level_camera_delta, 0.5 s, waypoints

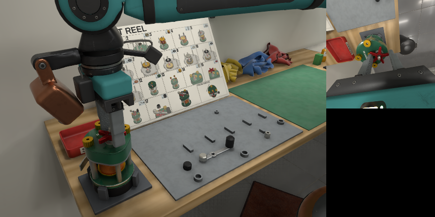R -97 257 373, 0 100 0, 55 0 -84, 46. Camera 409, -1 49 87, 100 2 0

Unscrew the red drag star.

R501500503500360500494
